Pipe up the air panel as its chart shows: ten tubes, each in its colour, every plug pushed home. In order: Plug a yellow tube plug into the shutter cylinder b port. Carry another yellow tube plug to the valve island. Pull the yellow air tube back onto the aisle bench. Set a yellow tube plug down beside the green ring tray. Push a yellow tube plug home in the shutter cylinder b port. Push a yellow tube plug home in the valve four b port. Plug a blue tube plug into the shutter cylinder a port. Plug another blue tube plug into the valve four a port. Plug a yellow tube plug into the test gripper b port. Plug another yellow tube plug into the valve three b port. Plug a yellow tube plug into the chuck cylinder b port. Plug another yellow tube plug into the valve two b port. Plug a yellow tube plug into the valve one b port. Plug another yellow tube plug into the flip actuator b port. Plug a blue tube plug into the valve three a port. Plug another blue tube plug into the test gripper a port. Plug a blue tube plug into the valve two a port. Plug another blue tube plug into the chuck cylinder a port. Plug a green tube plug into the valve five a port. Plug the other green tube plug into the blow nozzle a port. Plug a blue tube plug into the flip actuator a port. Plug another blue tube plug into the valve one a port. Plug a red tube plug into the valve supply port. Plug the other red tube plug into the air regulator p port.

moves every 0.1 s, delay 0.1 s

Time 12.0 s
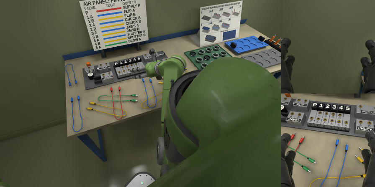C553 R508632390458562566585502552126t518426647i518574647m482574647r482426647e529635284 L360604295447462576584491553126t518574647i518426647m482426647r482574647e456646207 E455553

R501499499500500500500 L509496506483516501500
R501499499 L501510499478512496500
L492521490474506491500
L483529480472499487500
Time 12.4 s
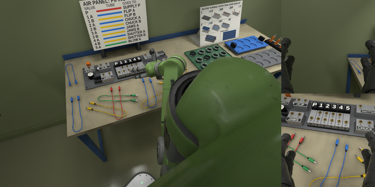C553 R508632390458562566585502552126t518426647i518574647m482574647r482426647e529635284 L363605297465485592593502536126t518574647i518426647m482426647r482574647e450642209 E455553

L476532468472492484500
L472532456473486483500
L471528447476481482500
L473523442479478483500
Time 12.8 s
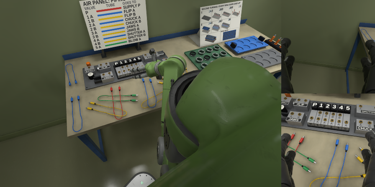C553 R508631390458562566585502552126t518426647i518574647m482574647r482426647e529635284 L351619284455529584588498548126t518574647i518426647m482426647r482574647e446636210 E455553

L477518441482477485500
L481512445485478488500
L486508452488480491500
L491504462492484494500
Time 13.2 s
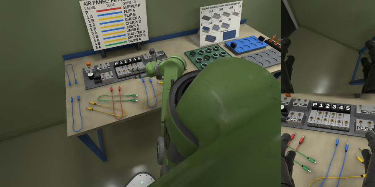C553 R508631390458562566585502552126t518426647i518574647m482574647r482426647e529635284 L340628261441557557568496574126t518574647i518426647m482426647r482574647e444631209 E455553

L496502475495489496500
L499500488497494498500
hold
hold
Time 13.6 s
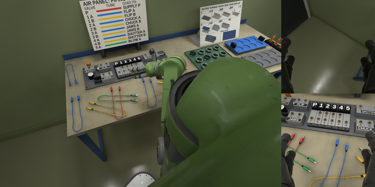C553 R508631390458562566585502552126t518426647i518574647m482574647r482426647e529635284 L338629251437563545557498582126t518574647i518426647m482426647r482574647e443629209 E455553

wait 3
L501499499
L502498499
hold
hold
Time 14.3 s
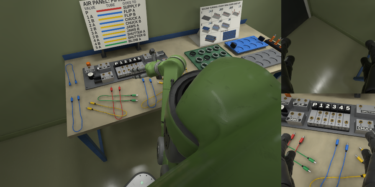C553 R508631390458562566585502552126t518426647i518574647m482574647r482426647e529635284 L338629252437563545557498582126t518574647i518426647m482426647r482574647e443629209 E455553

hold
B501497497
B504489488
B509476475
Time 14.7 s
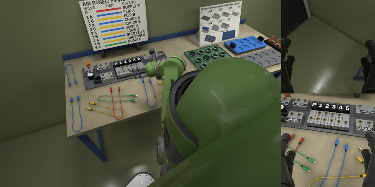C552 R508631391458562566585502552126t518426647i518574647m482574647r482426647e529635284 L338629252437563545557498582126t518574647i518426647m482426647r482574647e443629209 E455553

R503502503 L503498503 B514464462
B517453451
B519445442
B521440437
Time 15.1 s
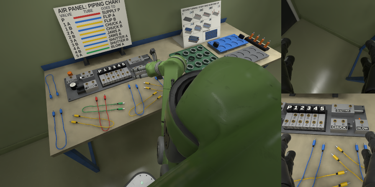C552 R509632391458562566585502552126t518426647i518574647m482574647r482426647e530635285 L339629252437563545557498582126t518574647i518426647m482426647r482574647e445629210 E455553

B521439436
R501497496500500500500 B520440437
B519445441
L501499496 B517452448
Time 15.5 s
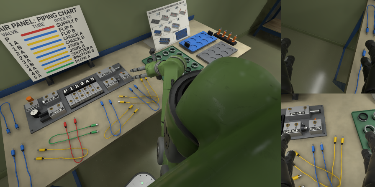C553 R508632389458562566585502552126t518426647i518574647m482574647r482426647e527634280 L338628251437564545557498582126t518574647i518426647m482426647r482574647e443629203 E455553

B514461459
B510473471
B506486484
hold
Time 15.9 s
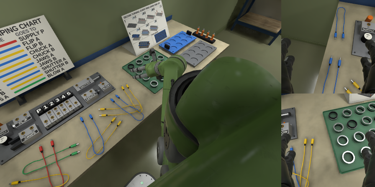C553 R507632389458563566585503552126t518426647i518574647m482574647r482426647e527634281 L337628250437563544556499583126t518574647i518426647m482426647r482574647e442629205 E455553

hold
hold
hold
hold
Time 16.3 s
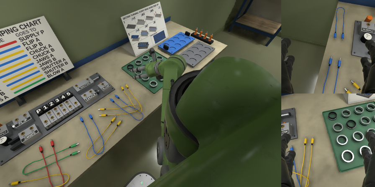C552 R508631390458562566585502552126t518426647i518574647m482574647r482426647e530634285 L338629252437563545557498582126t518574647i518426647m482426647r482574647e444629210 E455553

hold
hold
hold
hold
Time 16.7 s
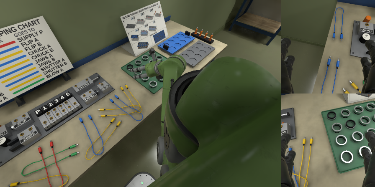C553 R508632390458562566585502552126t518426647i518574647m482574647r482426647e528634283 L338628251437563545557498582126t518574647i518426647m482426647r482574647e443629208 E455553

hold
E503500
E520497
E550492
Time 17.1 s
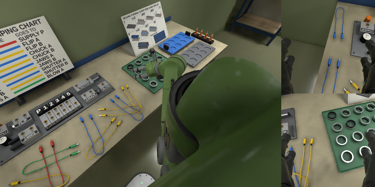C552 R509631390458562566586502552126t518426647i518574647m482574647r482426647e529634284 L338629252437563545557498582126t518574647i518426647m482426647r482574647e443629209 E456553

E585486
E613482
E626480
E621481
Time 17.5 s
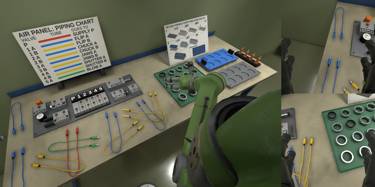C549 R562632378483562576598502519126t518426647i518574647m482574647r482426647e545635271 L355629306456563564582498558126t518574647i518426647m482426647r482574647e439630230 E476550

E599485
E564490
hold
hold
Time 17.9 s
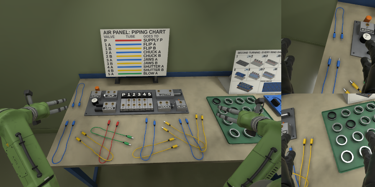C546 R614634342515562577598502480126t518426647i518574647m482574647r482426647e557637250 L396631357485563576598498521126t518574647i518426647m482426647r482574647e443631254 E499546

hold
hold
hold
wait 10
R492502500t500502500i500498500m500498500r500502500
